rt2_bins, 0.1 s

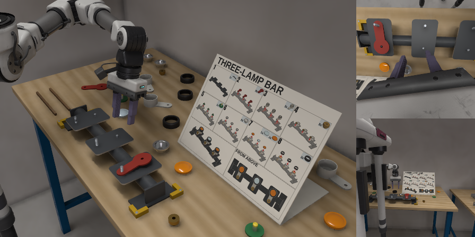R 493 -180 135, -24 -6 -97, -25 97 0, 50. Base. Camera 82 -1007 711, 50 68 -54, 80 -59 -1

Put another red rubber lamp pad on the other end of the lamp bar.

0 138 143 128 128 126 137 139 128 128 128
